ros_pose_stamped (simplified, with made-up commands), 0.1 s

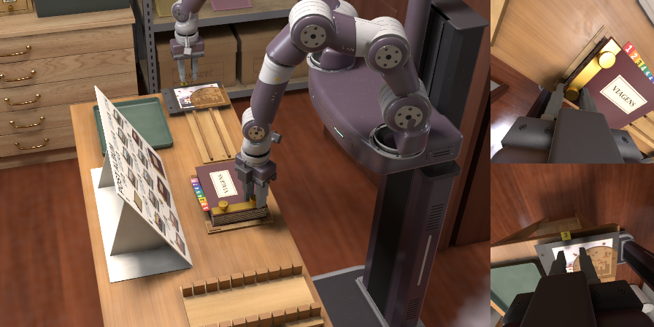R 376 -514 925, 0 1 -100, -100 5 0, 28. L 370 84 931, -1 1 -100, 44 -90 -1, 33. Base. Camera 842 1343 2129, -26 -73 -63, -95 32 2
right_pose: {position: {x: 0.3758, y: -0.5142, z: 0.9248}, orientation: {x: -0.691, y: 0.723, z: 0.003, w: 0.003}}
right_gripper: {position: 0.0278}
left_pose: {position: {x: 0.3696, y: 0.0842, z: 0.9313}, orientation: {x: -0.975, y: -0.224, z: 0.004, w: 0.004}}
left_gripper: {position: 0.0332}
base: {forward: 0.0000, left: 0.0000, turn_left: 0.000}

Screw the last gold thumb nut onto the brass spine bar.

right_pose: {position: {x: 0.3759, y: -0.5141, z: 0.9248}, orientation: {x: -0.691, y: 0.723, z: 0.003, w: 0.003}}
left_pose: {position: {x: 0.3700, y: 0.0840, z: 0.9316}, orientation: {x: -0.897, y: -0.441, z: 0.004, w: 0.003}}
base: {forward: 0.0002, left: 0.0000, turn_left: 0.000}
